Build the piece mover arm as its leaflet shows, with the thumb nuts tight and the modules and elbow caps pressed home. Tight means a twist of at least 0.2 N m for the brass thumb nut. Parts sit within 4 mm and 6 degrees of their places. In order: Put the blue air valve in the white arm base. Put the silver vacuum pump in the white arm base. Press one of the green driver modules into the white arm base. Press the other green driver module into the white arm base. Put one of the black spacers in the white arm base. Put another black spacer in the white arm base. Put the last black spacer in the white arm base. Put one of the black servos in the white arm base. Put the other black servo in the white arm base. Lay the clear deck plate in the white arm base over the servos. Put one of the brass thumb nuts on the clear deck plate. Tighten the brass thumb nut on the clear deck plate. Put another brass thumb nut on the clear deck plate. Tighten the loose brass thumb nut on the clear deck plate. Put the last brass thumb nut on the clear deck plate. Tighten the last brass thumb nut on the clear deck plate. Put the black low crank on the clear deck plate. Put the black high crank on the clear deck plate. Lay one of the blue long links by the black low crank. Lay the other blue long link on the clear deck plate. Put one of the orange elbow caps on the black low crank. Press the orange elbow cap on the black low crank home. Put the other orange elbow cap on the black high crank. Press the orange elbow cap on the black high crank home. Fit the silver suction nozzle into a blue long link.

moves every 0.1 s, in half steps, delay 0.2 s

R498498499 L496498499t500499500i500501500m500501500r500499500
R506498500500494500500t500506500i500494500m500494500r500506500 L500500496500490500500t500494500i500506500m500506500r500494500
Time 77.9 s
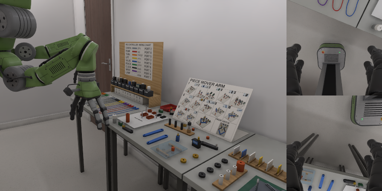C514 R451568419500600500417500556126t518426647i518574647m482574647r482426647e382533438 L409559553500600500583500444126t518574647i518426647m482426647r482574647e343511517

R521500502500486500500t500512500i500489500m500489500r500511500 L502500490500474500500t500488500i500512500m500512500r500488500
R543500504500476500500t500511500i500489500m500489500r500511500 L505504483500450500500t500489500i500512500m500512500r500488500
R566502507501464498500t500509499i500489499m500489499r500511499 L508506473500424500500t500491500i500511500m500511500r500489500
R582502509501456498500t500506500i500489500m500489500r500511500 L512508464500404500500t500494500i500511500m500511500r500489500
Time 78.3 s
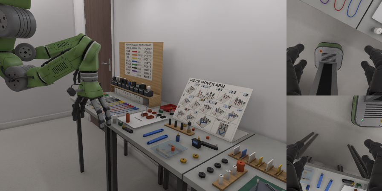C514 R454568419499600500414500550114t518435647i518565647m482565647r482435647e384533437 L410559552500600500589500455114t518565647i518435647m482435647r482565647e343512517

R587502509501452498500t500505500i500489500m500489500r500511500 L514510460500392500500t500495500i500511500m500511500r500489500
R572502507501460498500t500505500i500488500m500488500r500512500 L514512460500388500500t500495500i500511500m500511500r500489500
R548506504499472497500t500507500i500489500m500489500r500511500 L514510460500386500500t500493500i500511500m500511500r500489500
R523506503500484496500t500508500i500489500m500489500r500511500 L514508460500384500500t500492500i500511500m500511500r500489500
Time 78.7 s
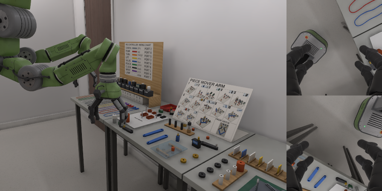C514 R471569421499600500402499522093t518443647i518553647m482553647r482447647e398531435 L413561545500600500598500522093t518557647i518448647m482448647r482552647e345517514

Rt500509500i500488500m500488500r500512500 L514508460500384500500t500491500i500512500m500512500r500488500e512516485
Rt500509500i500488500m500488500r500512500 L512510459500386500500t500491500i500512500m500512500r500488500e509506484
Rt500509500i500488500m500488500r500512500 L514510460500386500500t500491500i500512500m500512500r500488500e507504483
Rt500509500i500488500m500488500r500512500 L514510460500386500500t500492500i500512500m500512500r500488500e509512484
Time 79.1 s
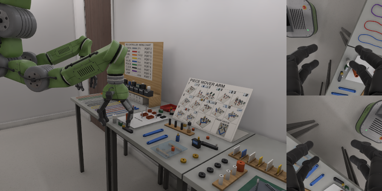C514 R476570422500600500401500512070t518453647i518539647m482539647r482461647e404532434 L417563537500600500550500587070t518547647i518461647m482461647r482539647e347523512

Rt500510500i500489500m500489500r500511500 L516508459500386500500t500490500i500512500m500512500r500488500
Rt500512500i500494500m500494500r500506500 L516508461501386498500t500488500i500506500m500506500r500494500e510512485
Rt500512500i500496500m500496500r500504500e502496501 L514508460501386498500t500488500i500505500m500505500r500495500e510508485
Rt500502499i500497499m500497499r500503499 L512510459498384499500t500491500i500502500m500502500r500498500
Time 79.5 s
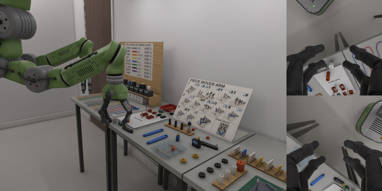C514 R476570422500600500401500512045t518464647i518526647m482526647r482474647e404532434 L420566528499600500472500596045t518536647i518475647m482475647r482525647e349525508

Rt500507498i500487496m500487496r500513496 L514510458498384499500t500493498i500513496m500513496r500487496e512512485
Rt500503500i500499500m500499500r500501500 L515514463501390498500t500497500i500501500m500501500r500499500
Ri500502501m500502501r500498501 L511526466501400498500t500494498i500506498m500506498r500494498
Rt500499500i500503501m500503501r500497501 L506536474500428500500t500498501i500495502m500495502r500505502
